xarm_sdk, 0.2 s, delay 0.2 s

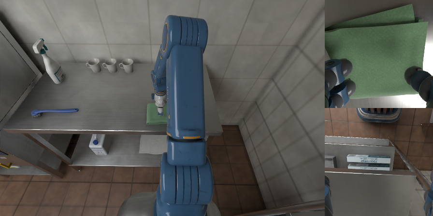R 379 11 1101, 0 0 -100, 0 100 0, 115, tips 0 -72 116, 15 70 117, -15 70 117. L -38 606 965, 0 0 -100, 0 -100 0, 60, tips 0 42 116, 16 -40 117, -15 -41 118. Camera -21 75 1633, -1 62 -79, 100 1 0
right.set_servo_cartesian([378.9, 10.8, 1100.5, -180.0, 0.0, 180.0])
right.set_gripper_position(850)
right.move_thumb(0.0, -71.6, 115.8)
right.move_index(15.3, 70.4, 117.4)
right.move_middle(-15.3, 70.4, 117.4)
left.set_servo_cartesian([-37.9, 605.6, 965.4, 179.8, 0.2, 0.1])
left.set_gripper_position(448)
left.move_thumb(0.0, 42.4, 115.9)
left.move_index(15.5, -40.3, 117.3)
left.move_middle(-15.0, -41.0, 117.6)

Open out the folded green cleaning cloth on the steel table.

right.set_servo_cartesian([379.0, 10.9, 1100.5, -180.0, 0.0, 180.0])
left.set_servo_cartesian([-18.2, 635.4, 981.2, 179.8, 0.2, 0.2])
left.set_gripper_position(441)
left.move_thumb(0.0, 42.5, 115.9)
left.move_index(15.6, -40.8, 117.6)
left.move_middle(-15.0, -40.0, 117.6)
